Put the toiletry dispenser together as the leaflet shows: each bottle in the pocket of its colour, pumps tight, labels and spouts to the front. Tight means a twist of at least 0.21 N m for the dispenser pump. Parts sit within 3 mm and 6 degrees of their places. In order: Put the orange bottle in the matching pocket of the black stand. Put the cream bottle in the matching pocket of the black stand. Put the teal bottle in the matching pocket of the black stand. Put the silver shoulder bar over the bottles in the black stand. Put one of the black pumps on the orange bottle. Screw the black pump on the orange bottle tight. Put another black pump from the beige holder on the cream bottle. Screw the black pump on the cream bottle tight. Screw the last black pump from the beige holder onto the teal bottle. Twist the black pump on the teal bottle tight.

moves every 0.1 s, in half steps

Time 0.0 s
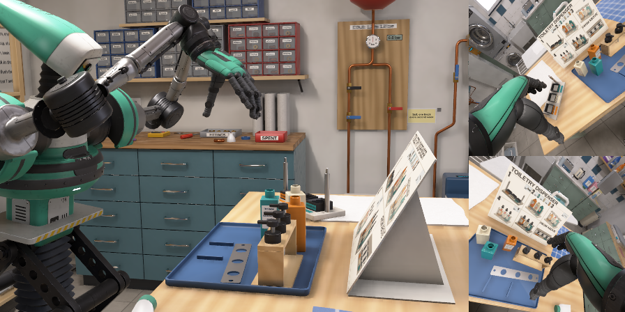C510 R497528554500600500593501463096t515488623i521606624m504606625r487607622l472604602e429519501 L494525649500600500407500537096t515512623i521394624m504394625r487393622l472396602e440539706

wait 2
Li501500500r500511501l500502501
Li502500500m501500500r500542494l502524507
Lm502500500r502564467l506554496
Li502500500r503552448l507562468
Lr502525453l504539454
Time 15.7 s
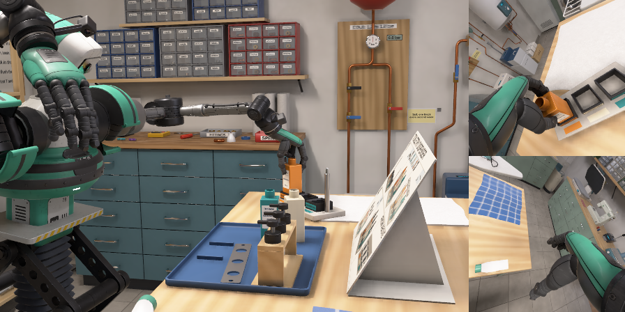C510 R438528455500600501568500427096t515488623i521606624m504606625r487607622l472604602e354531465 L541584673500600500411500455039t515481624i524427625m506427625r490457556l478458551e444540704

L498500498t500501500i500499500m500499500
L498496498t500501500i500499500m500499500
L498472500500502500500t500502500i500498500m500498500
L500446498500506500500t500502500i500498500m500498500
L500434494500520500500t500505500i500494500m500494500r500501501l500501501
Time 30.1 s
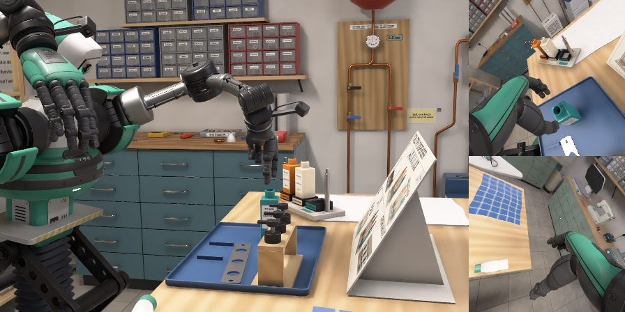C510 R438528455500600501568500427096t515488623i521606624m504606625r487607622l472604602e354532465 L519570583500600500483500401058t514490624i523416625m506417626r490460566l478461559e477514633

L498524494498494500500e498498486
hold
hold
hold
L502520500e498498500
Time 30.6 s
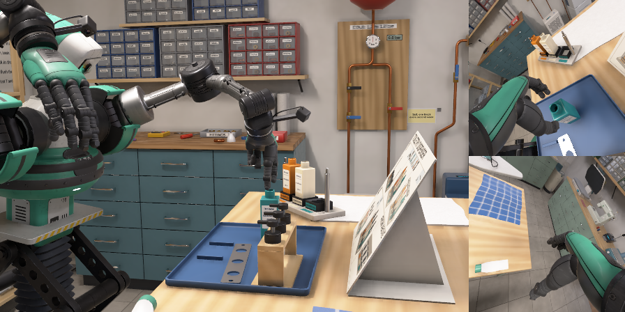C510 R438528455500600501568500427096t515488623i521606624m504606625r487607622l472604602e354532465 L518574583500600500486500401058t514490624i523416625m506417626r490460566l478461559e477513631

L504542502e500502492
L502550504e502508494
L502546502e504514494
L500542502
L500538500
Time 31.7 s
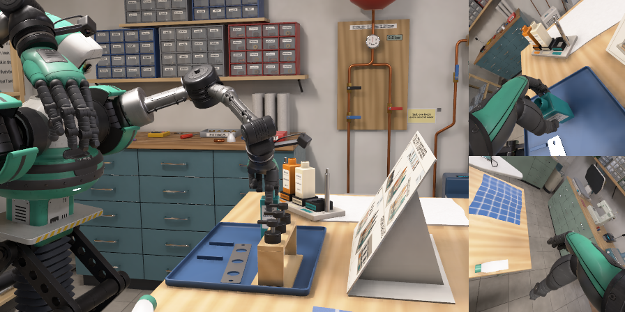C510 R438528455500600501568500427096t515488623i521606624m504606625r487607622l472604602e354532465 L519588583500600500486500401052t515487624i523420625m506420626r490460566l478461559e478517629

Lt500495500i500505500m500506500
Lt500496500i500505500m500506500
Lt500496500i500505500m500506500
Lt500496500i500505500m500506500
Lt500496500i500505500m500501499
Lt500499500i500501500m500502499
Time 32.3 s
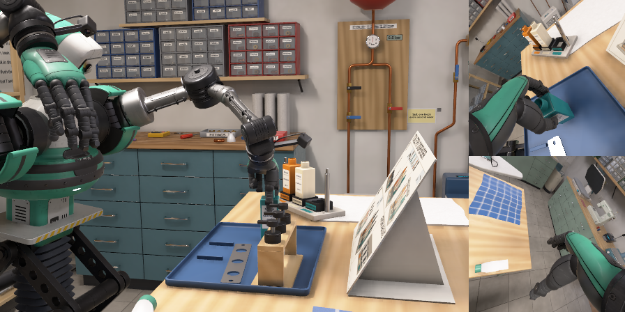C510 R438528455500600501568500427096t515488623i521606624m504606625r487607622l472604602e354532465 L519588583500600500486500401041t515483625i523426626m506427626r490460566l478461559e478517629

Lt500492499i500503499m500505498r500500499
Lt501484497i499507499m500509498r500500497l500500498
L498494500t501479495i499510498m500511497l501500497
L500486502r500500497
L500474504500502500500t501479496i499511498m499512497r500500497l501499498
L502462508500504500500l501499498
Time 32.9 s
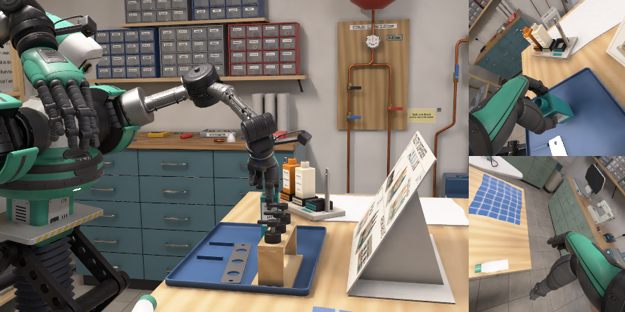C510 R438528455500600501568500427096t515488623i521606624m504606625r487607622l472604602e354532465 L519586583500600500486500401039t515481624i523427625m507427625r490460562l479460556e478516630

L513454522500508500500r500500497l500500498
L525458537500512500500l500500498
L519474529500510500500t502478495r500499497l500500498
L508492512
Lr500499498l500499498
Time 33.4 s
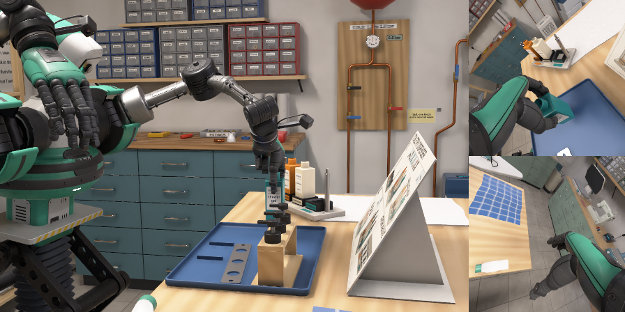C510 R438528455500600501568500427096t515488623i521606624m504606625r487607622l472604602e354532465 L523578589500600499478499402039t515482624i523428626m506428626r490459558l479460553e477513636

hold
L500494502r500499498
L511484518500506500500
L525472537500514500500e493480530
L536462555500520500500
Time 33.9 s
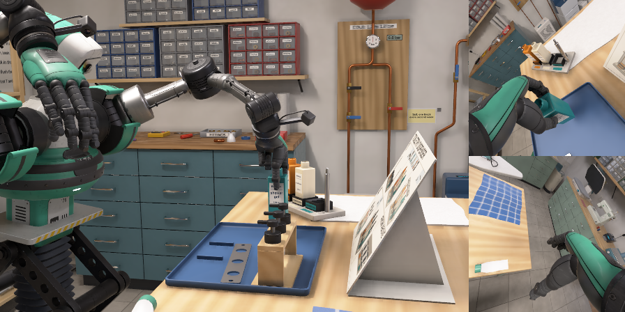C510 R438528455500600501568500427096t515488623i521606624m504606625r487607622l472604602e354532465 L526575593500600500474500404039t515482624i523428626m506428626r490458556l478459551e476511640

L542454565500524500500
L546448571500524500500
L546444573500524500500
L546442573500526498500e480484559
L546442575500526498500e478484555
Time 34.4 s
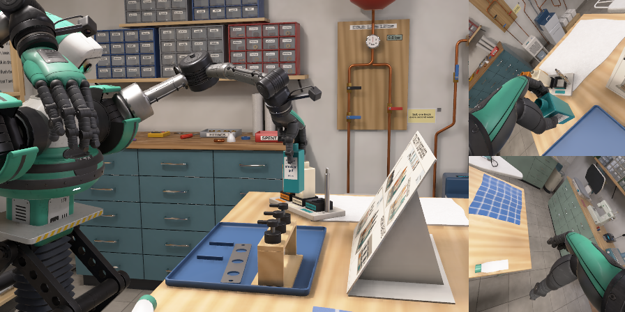C510 R438528455500600501568501427096t515488623i521606624m504606625r487607622l472604602e354531465 L538562611499600499452499412039t515482624i523428626m506428626r490458556l478459551e472507656

L544444575500526500500e480492551
L544446575500526500500e481496549
L548452573502528498500e483500544
L550456571502528498500e489512540
L544482563500530498500e493528544
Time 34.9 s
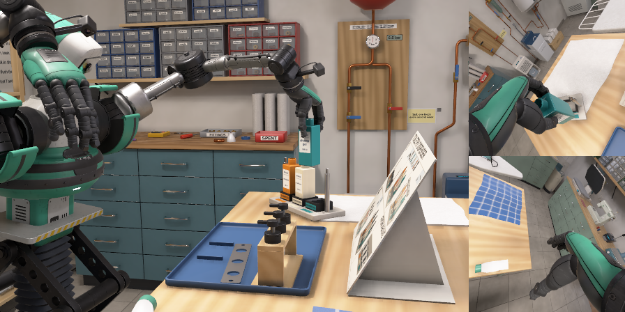C510 R438528455500600501568500427096t515488623i521606624m504606625r487607622l472604602e354531465 L549550630499600500433500425039t516482624i523428626m506428626r490458556l478459551e468506668

L538514553500534498500
L527554535500534498500t500478495r499499499l500499499
L512582516500530500500
L502594502500526500500
L498588496500524498500
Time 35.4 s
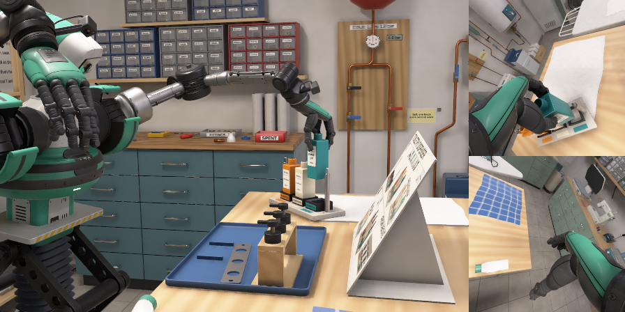C510 R438528455500600501568500427096t515488623i521606624m504606625r487607622l472604602e354531465 L557564640499600500414499450038t515482624i523428626m506428626r490457555l478458551e466517679

L498572498500516498500
L498550500498508500500
L498526500498504500500
hold
hold
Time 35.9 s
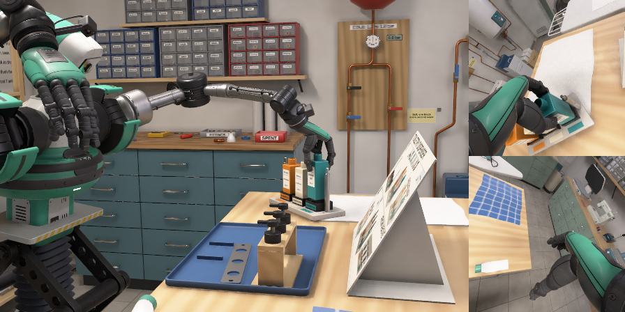C510 R438528455500600501568500427096t515488623i521606624m504606625r487607622l472604602e354531465 L557576639500600500410500457038t515482624i523428626m506428626r490457555l478458550e466521682

hold
L504506502500498500500
L508516504
L506522504500498500500
L500524502
L498526502
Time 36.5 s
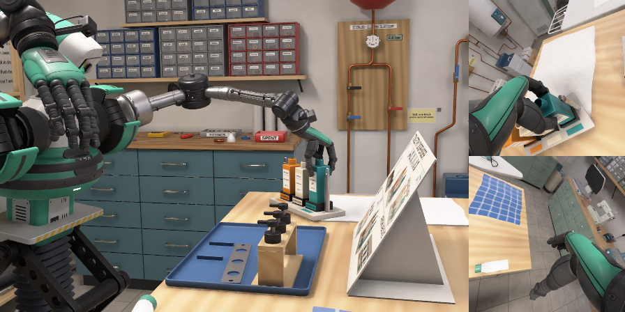C510 R439528455500600501568500427096t515488623i521606624m504606625r487607622l472604602e354531465 L558580640500600500410500456038t515482624i523428626m506428626r490457555l478458550e467523681

L498526502
L500514500
hold
L498498500t502479495
hold
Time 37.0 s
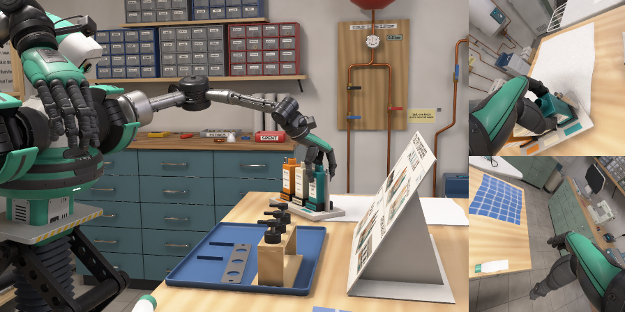C510 R438528455500600501568500427096t515488623i521606624m504606625r487607622l472604602e354531465 L558584640500600500410500456038t515482624i523428626m506428626r490457555l478458550e467524681

L498500500t502484497i499508498m500508497
L500498500t500494499i500503499m500503499
L500496500t499500500i500499500m500499500
Lt499501500i500499500m500499500
L500492500t500501500i500498500m500498500
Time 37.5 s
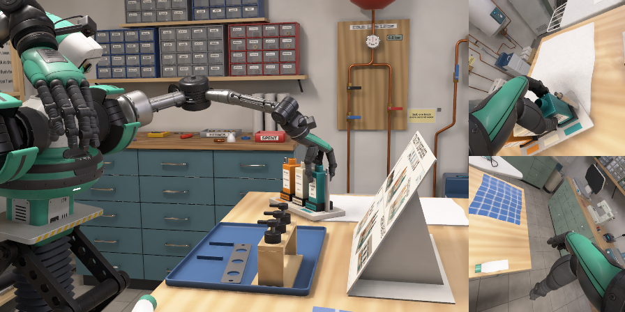C510 R438528455500600501568500427096t515488623i521606624m504606625r487607622l472604602e354531465 L558584640500600500410500456042t515484625i523427626m506426626r490457555l478458550e467524681

L500474500t500502500i500497500m500498500
L500452498t500505500i500494500m500493500r500501502l500501501
L496432494t500509500i500491500m500491500r501503503l501503503
L490424486500502500500t500505500r500500505l500501504
L475440461500506500500r500501504l501502504
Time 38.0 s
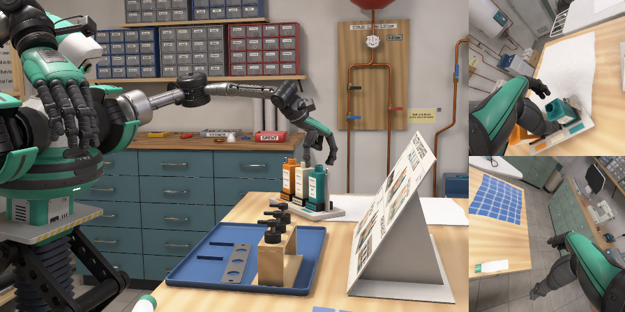C510 R438528455500600501568500427096t515488623i521606624m504606625r487607622l472604602e354531465 L557570639500600500410500456058t514491625i523418626m506418626r490459558l478460553e466521681

L462464439502510502500t501499500r500500507l501501505e498476490
L454482425502512502500r500501505l500500503
L450494421500512500500m500500499r500500504l500499503
L448502420500514500500r500500502l500500502
L450502425500514502500e507486482
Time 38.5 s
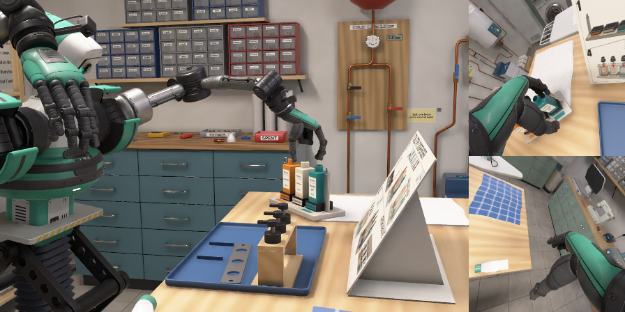C510 R438528455500600501568500427096t515488623i521606624m504606625r487607622l472604602e354532465 L545566619500600501406501467058t515490625i523417625m506417625r490460565l478460558e467517678

L456500435498510502500
L466496445498508500500
L479500469
hold
L500500500
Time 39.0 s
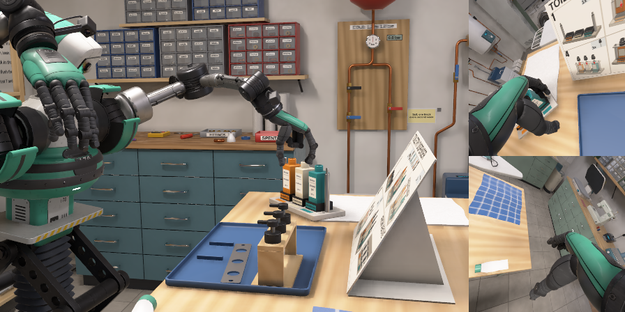C510 R438528455500600501568500427096t515488623i521606624m504606625r487607622l472604602e354531465 L537566608500600500404500472058t515490625i523417625m506417625r490460566l478461559e468515675

hold
hold
Lt500502500i500497500m500505499
Lt500509501i497489501m499521490
Lt500517500i494484500m499533472
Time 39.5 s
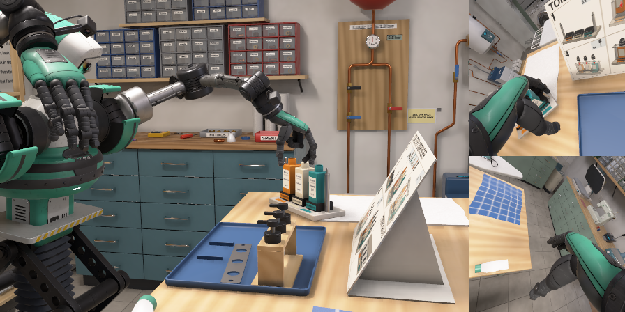C510 R438528455500600501568500427096t515488623i521606624m504606625r487607622l472604602e354531465 L537566608500600500404500472059t515493625i523413626m506424623r490460566l478461559e468515675

Lt500519498i494485499m500533458
Li495488497m501518463
Lt500507498m501507477
hold
Li499499500m500501496
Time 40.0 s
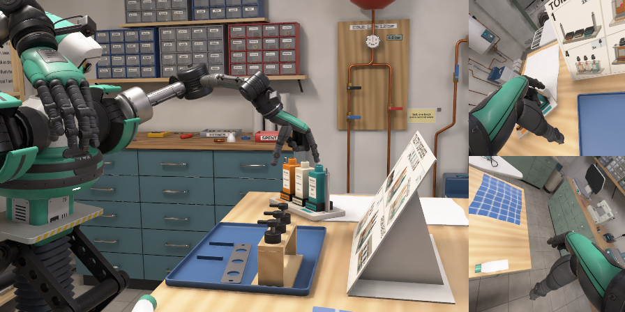C510 R438528455500600501568500427096t515488623i521606624m504606625r487607622l472604602e354531465 L537566608500600500404500472072t515512623i516394624m506456576r490460566l478461559e468515675

hold
hold
hold
L487500478500504500500t500496501i500503501
L471502453500508500500t500491502
L458504431500510500500t500485504i500509503m500500498r500500498l501500499e511484466
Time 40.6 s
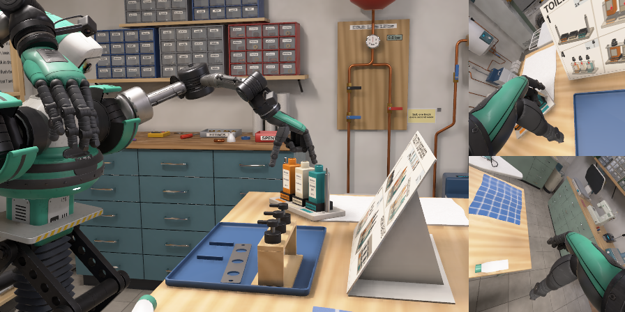C510 R438528455500600501568500427096t515488623i521606624m504606625r487607622l472604602e354531465 L535566603500600500403500475067t515509624i515396624m506457574r490460566l478461559e469514673

L450504417500512500500t500493501i500508501m500499500r500501500l501500500e513480454
L446504414500514500500t500496500i500512501r500500501e513482450
L446508416500514500500t500495498i500510496m500500501r500500501l500500501
L446504416500512500500i500510491
L446504416500512502500t500497497i500509486
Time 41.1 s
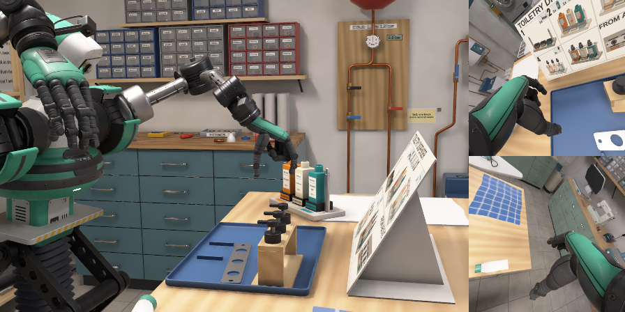C510 R438528455500600501568500427096t515488623i521606624m504606625r487607622l472604602e354532465 L522567583500600500401500485049t515498625i515412624m506456574r490460566l479461559e473510660

L444506416500514500500t500495493i500503492e510488440
L444510416500514500500t501490486i500503492e506486438
L446512414498514500500t501489489i500501500e506492434
L450518417498514502500t500492500i500508496m500500498r500500498l500500499e506500434
L452530421500514500500t499502501i500502496m501500500r499500500l501500500e504506430
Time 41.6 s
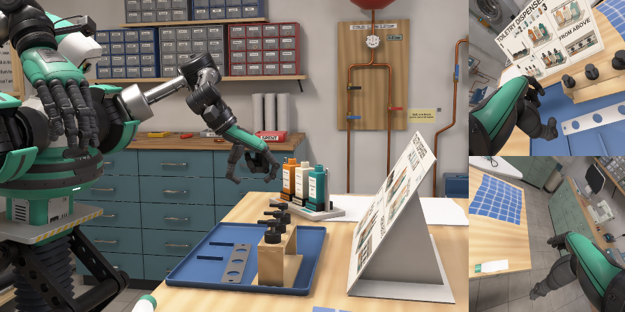C510 R438528455500600501568500427096t515488623i521606624m504606625r487607622l472604602e354531465 L508570560500600500400500498033t516486612i515419612m506456574r490460566l479461560e475508642

L454544427500514500500t499500496i500500499m500500501r499500500l501500500e504514434
L464566443498512500500t499497496i500501502m500500499r500500499l500500499e508528444
L475582459498510500500t499502497i500499499m500500501r501500500l500500501e509534458
L489592480498508500500t500500499i500500499e511540470
L496590494500506500500t500497500i500503498m500500499r500500499l500500499e510538484
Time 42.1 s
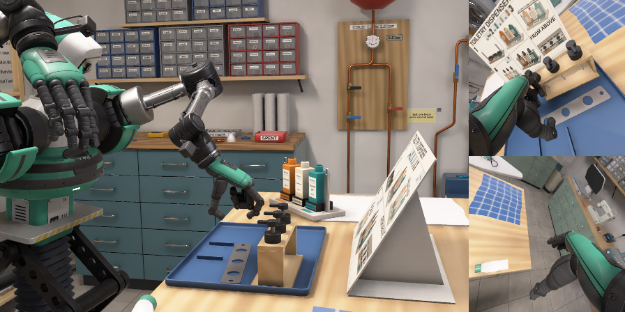C510 R438528455500600501568500427096t515488623i521606624m504606625r487607622l472604602e354531465 L498587544500600501400500509030t515485611i516423609m506457574r490460565l479461559e477515628

L500572502500504500500t501500497i500499499m499500500r500500501l501500500e508530490
L500550502498504500500t500499499i500502499m500500499r499500500l500500499
L500524502t501494496i501505497m500500498r500499498l500500498
L500508502t500500498i500499500m500500501r500500501l500500501
Lm500500501r500500501l500500501
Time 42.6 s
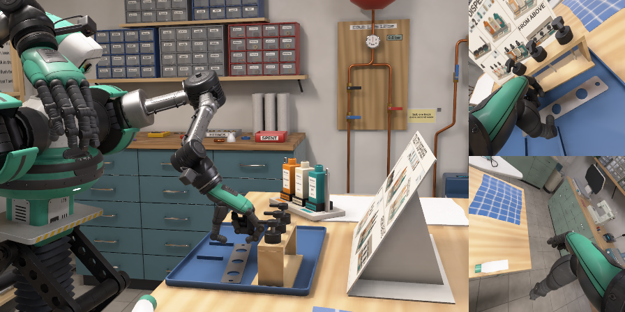C510 R438528455500600501568500427096t515488623i521606624m504606625r487607622l472604602e354532465 L498601544500600500401500512024t516481608i517426607m506456573r490460564l479461558e478521627

Li499495501
hold
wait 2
L500500502
hold
hold
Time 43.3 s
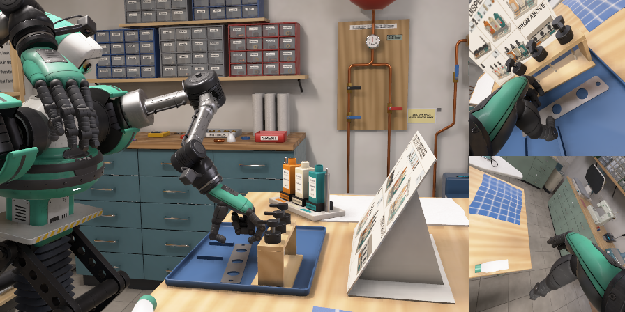C510 R438528455500600501568500427096t515488623i521606624m504606625r487607622l472604602e354532465 L498601544500600500401500512030t516484607i516421608m506456574r490460566l478461560e478521627

hold
L500522498
L500542496
L500546498
L500536500
